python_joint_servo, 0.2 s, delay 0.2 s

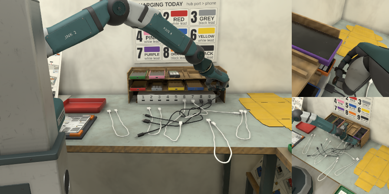R joints 72 56 68 12 40, 327 -723 886, 44 -10 -89, -23 -97 0, 0, tips 18 36 106, 19 55 108, 7 45 63. Torso joints 585. Base. Camera -654 -263 1178, 95 -14 -29, -15 -99 -3
arm.servo_j([1.260, 0.973, 1.180, 0.212, 0.701])
arm.gripper.move(0.000)
arm.move_thumb(0.018, 0.036, 0.106)
arm.move_index(0.019, 0.055, 0.108)
arm.move_middle(0.007, 0.045, 0.063)
torso.move(0.585)
base.move(0.000, 0.000, 0.000)

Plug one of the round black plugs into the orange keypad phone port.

arm.servo_j([1.253, 0.984, 1.157, 0.225, 0.700])
arm.move_thumb(0.021, 0.056, 0.093)
arm.move_index(0.023, 0.037, 0.095)
